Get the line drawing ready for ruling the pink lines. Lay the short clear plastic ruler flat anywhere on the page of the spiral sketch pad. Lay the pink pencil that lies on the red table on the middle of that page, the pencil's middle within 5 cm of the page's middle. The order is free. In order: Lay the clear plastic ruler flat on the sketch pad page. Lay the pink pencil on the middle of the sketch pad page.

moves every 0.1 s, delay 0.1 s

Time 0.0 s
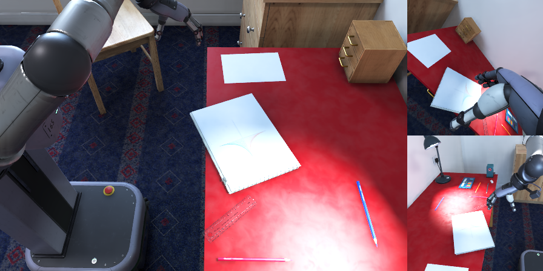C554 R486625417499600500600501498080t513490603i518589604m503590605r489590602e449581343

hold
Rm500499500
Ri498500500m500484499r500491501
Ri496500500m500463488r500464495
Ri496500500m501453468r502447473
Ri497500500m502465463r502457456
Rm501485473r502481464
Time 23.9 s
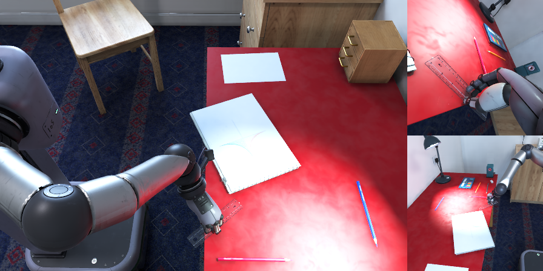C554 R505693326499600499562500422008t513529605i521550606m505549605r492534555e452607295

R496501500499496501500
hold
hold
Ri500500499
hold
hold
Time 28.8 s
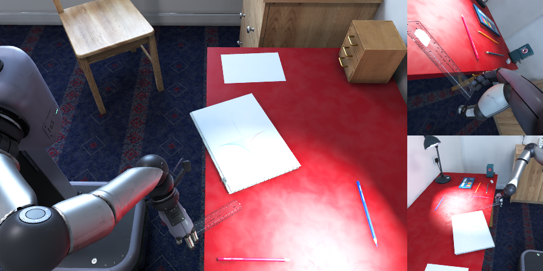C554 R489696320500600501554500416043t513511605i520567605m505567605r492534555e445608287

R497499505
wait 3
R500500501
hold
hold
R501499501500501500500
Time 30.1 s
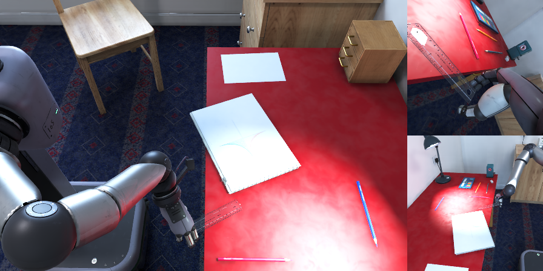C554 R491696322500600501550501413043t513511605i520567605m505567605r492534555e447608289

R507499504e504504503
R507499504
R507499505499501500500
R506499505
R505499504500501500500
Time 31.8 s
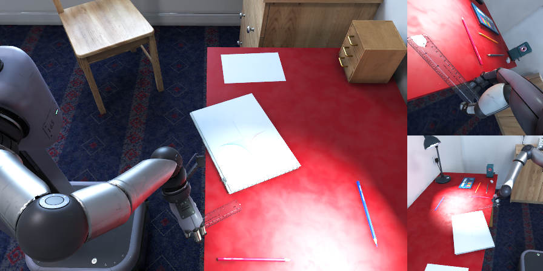C554 R495696324500600500547500412029t513518605i520560605m505559605r492534555e450609292

Rt500506499i500498500m500498499r500500499
Rt500508498i500496499m500497499r500500497
hold
Rt500505499m500497500
Ri500498500r500500498
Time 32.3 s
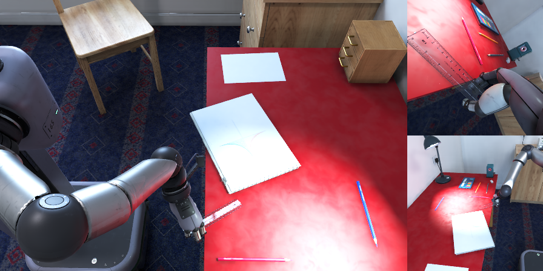C554 R495696324500600500547500412016t513526603i520555604m505555604r492534553e450609292

Rt500502500r500500498
Rt500498501i500500501m500498501r500500503
Rt500500502i500498501m500496501
Rt500501501i500497500m500496500
Rt500504500i500495500m500495500
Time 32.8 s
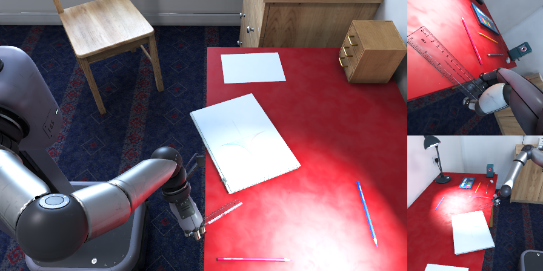C554 R495696324500600500547500412014t513526604i520554605m505552605r492534554e450609292

Rt500505500i500495500m500495500
Rt500505500i500495500m500495500
Rt500499500i500495500m500494500
Ri500495500
Ri500495500m500500499
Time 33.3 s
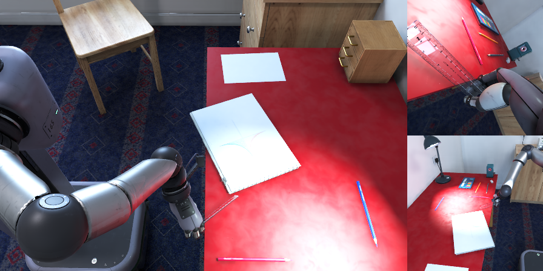C554 R495696324500600500547500412003t513530605i520547605m505545606r492534555e450609292

Rt500505499i499499499m500498499
Rt500510497i499498498m499497498r500500498
Rt500509498i499500499m500497499
R499499502t500502499i500504500m500503499r500500499
R498499502t500495500i501508500m500509500r500500502
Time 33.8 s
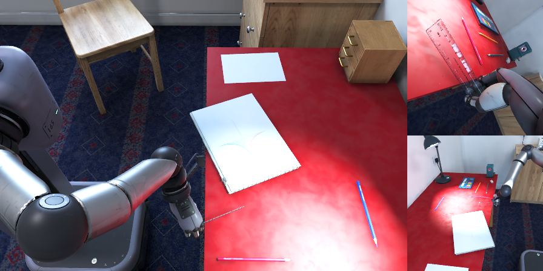C554 R495696324500600500547500412000t513532604i519544605m505542605r492534553e450609292

R497499503t499493501i501508501m500510501r500500502
R497499503t499493501i500506501m500508501
R498498503
R499497503t500498500
R499496502
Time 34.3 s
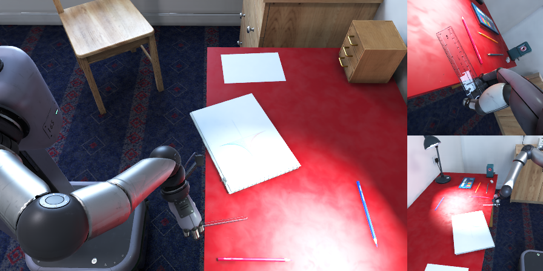C554 R494696324500600500547500412015t512526605i520553606m505553605r492534555e450609292

R499495502
R499495501
R500494501
R500493501
R500493501
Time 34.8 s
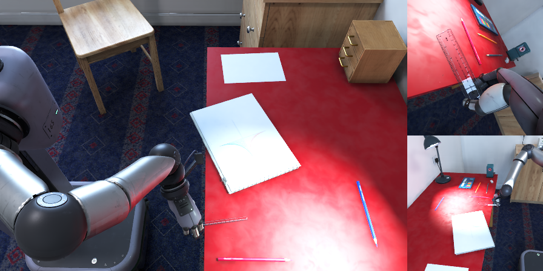C554 R494694325500600500547500412016t512525604i520553606m505554605r492534555e450608292

R499493501
R500494501
hold
hold
hold
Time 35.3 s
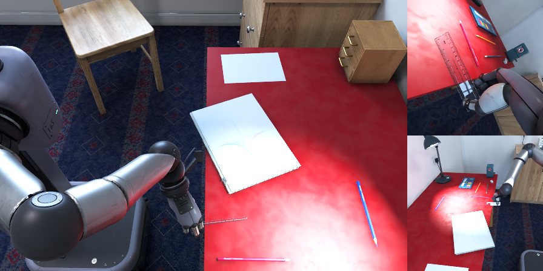C554 R494692325500600500547500412016t512525604i520553606m505554605r492534555e449607292

Rt500503500i500496500m500496500
Rt500505500i500494500m500495500
Rt500505500i500494500m500495500
Rt500505500i500494500m500494500
Rt500504500i500494500m500494500
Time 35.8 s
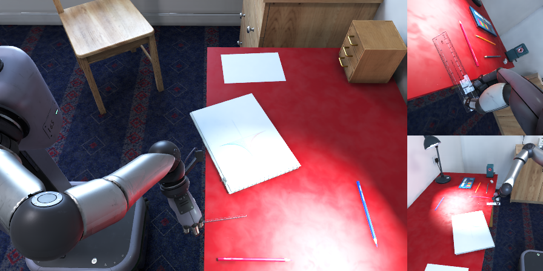C554 R494692325500600500547500412007t513529604i520548606m505549605r492534555e449607292

Rt500504500i500495500m500494500
Rt500505500i500496499
Rt500503499i499496499m500498499
Rt501510496i499494498m499496497r500500499
Rt502516493i498491496m499493495r500500497
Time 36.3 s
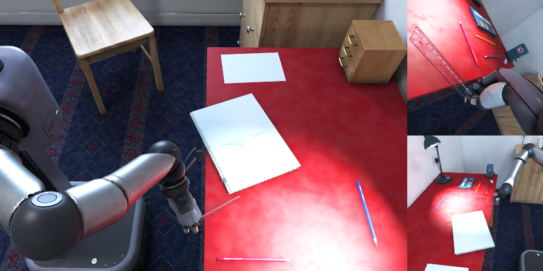C554 R494692325500600500547500412000t512532605i520543606m506544606r492534555e449607292

Rt502517492m499492495
Rt502517493i497491497m499491496
Rr500500498
Rt501512496i497494498m500494497r500500498
Ri497493497r500500498
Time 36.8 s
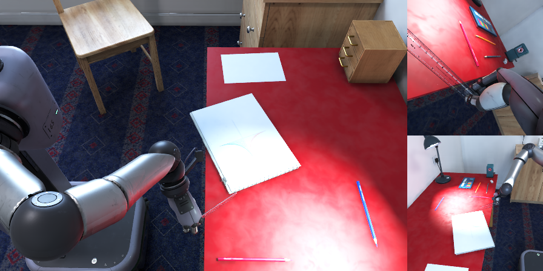C554 R494692325500600500547500412000t513534604i521542606m504543605r492534552e449607292

Rr500500498
Rr500500498
hold
hold
R499497499i498494498r500501499
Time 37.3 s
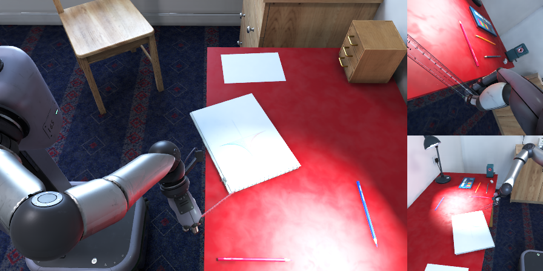C554 R494692325500600500547500412000t513533604i520542605m505543605r492534549e449607292

R499494498
R499489497
R500485497
R503480498r500501499
R506476500500498500500
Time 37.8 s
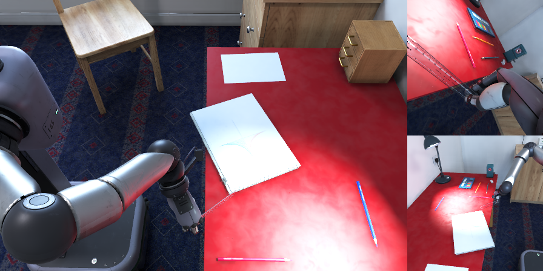C554 R494688324500600500547500412000t513533604i520542606m505543605r492535548e448606291

R510474507500492500500
R513474515500486501500
R515479523500481501500
R516484528499479501500
R515488532500479501500
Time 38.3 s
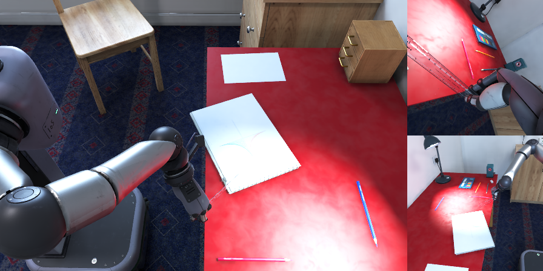C554 R499679328499600500560501420000t513533604i520542606m505543605r492536547e446601291

R514491534500479501500
R513494536500479501500
R513496536500479501500
R512497537500478501500e511502514
R511498537500479501500
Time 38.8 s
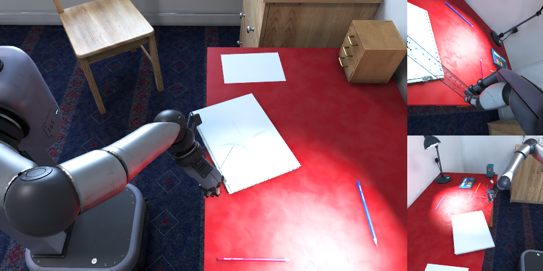C554 R505676341497600499581502442000t513533604i520542606m505543605r492536547e450599297

R509500537500479501500
R508501537500479500500
R507503537500479500500
R507502536501479500500
R507503536501479501500
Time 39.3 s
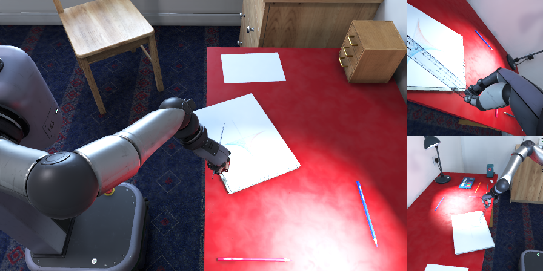C554 R509677358496600498596503471000t513533604i520542606m505543605r492536547e455600305

R507503536500478501500
R506504536500479501500
R505505537500479501500
R503507536500479501500
R503508534500479501500
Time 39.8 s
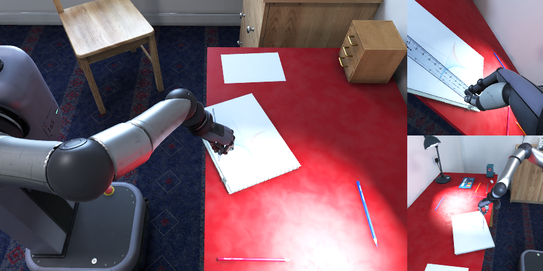C554 R512679371495600497600505498000t513533604i520542606m505543605r492536547e458601310

R502510532500481500500
R501512529500484500500e509514513
R501513524500489500500e508513513
R501514519
R500512512
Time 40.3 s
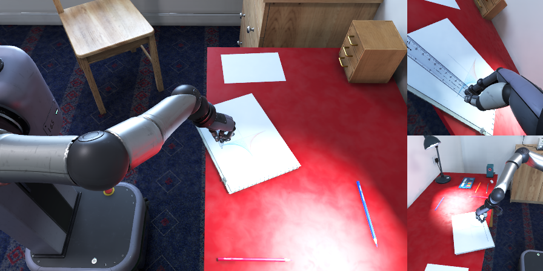C554 R513683382495600495598506521000t513533604i520542606m505543605r492536547e462606317

R499510507501500500500
hold
hold
hold
hold
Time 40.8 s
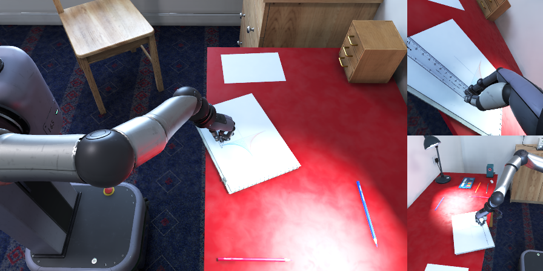C554 R513687385495600496597506522000t513533604i520542606m505543605r492536547e463608319

hold
hold
R499500500
Rt499512495i499495498m499493496
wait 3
R499501500500500501500
